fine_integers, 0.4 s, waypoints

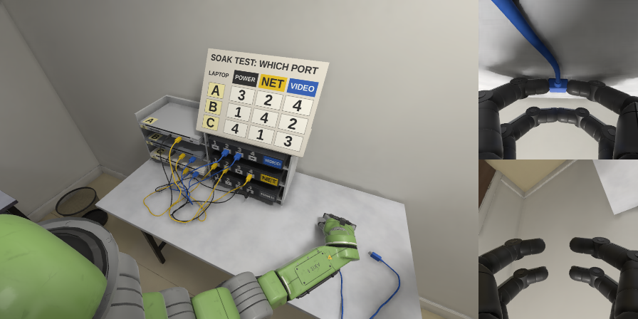R 510 -436 1100, 51 -35 -79, 57 82 0, 24, tips 19 -21 130, 18 20 131, -18 20 130, -18 -20 131. L 668 -121 815, 79 -6 -61, 6 100 -1, 15, tips 18 15 129, 18 -16 129, -18 -6 129, -18 5 129. Base. Head 25 41. Camera 109 34 1532, 68 32 -66, 42 -91 0
50980,-43614,110020,7475,23817,-2559,2441,1854,-2055,13008,1842,1985,13078,-1842,2001,13044,-1842,-1993,13082,66829,-12102,81533,676,22294,-438,1476,1785,1459,12936,1842,-1617,12901,-1842,-552,12899,-1842,472,12909,0,0,0,4345,7214

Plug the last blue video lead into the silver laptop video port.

51023,-43640,109993,7477,23819,-2557,2435,1855,-2058,13000,1842,1976,13085,-1842,2042,13033,-1842,-2002,13075,66861,-12018,83005,692,22315,-396,0,1860,443,12480,1842,-111,12243,-1842,749,12108,-1842,-835,12126,-2,-7,-4,4325,7215
